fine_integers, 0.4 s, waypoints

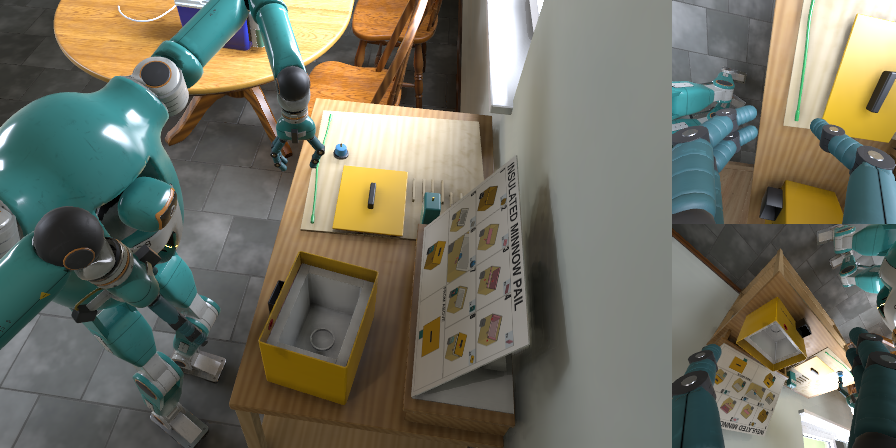R 405 -206 1223, 11 29 -95, -94 35 0, 126, tips 0 -75 146, 12 74 147, -12 74 147. L 293 355 982, 0 0 -100, 90 44 0, 54, tips 0 36 146, 12 -35 146, -12 -35 147. Base. Camera 821 -486 1942, -29 57 -77, 89 45 0
40473,-20629,122305,-16399,23532,2604,12610,0,-7490,14558,1151,7364,14674,-1152,7364,14673,29340,35513,98231,-16621,-26625,-56,5440,0,3607,14576,1151,-3540,14632,-1151,-3547,14686,0,0,0

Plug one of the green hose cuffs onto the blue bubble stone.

40375,-20646,122312,-16408,23537,2607,12610,0,-7487,14560,1151,7360,14675,-1152,7360,14675,29251,35500,98250,-16628,-26639,-73,5413,0,3579,14573,1152,-3519,14633,-1152,-3593,14667,3094,-752,-989
